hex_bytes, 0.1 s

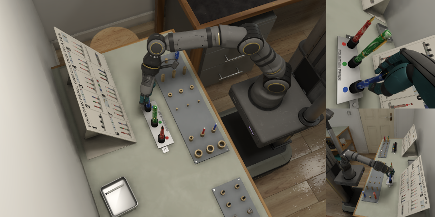R -18 1184 608, 0 100 1, -38 1 -93, 21, tips 13 22 105, 17 56 106, 4 56 105. Base. Camera 2148, 3 90 43, 100 -3 0

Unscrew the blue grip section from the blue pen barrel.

8008008008027FFA36BD8800800800800800800800800800800800800
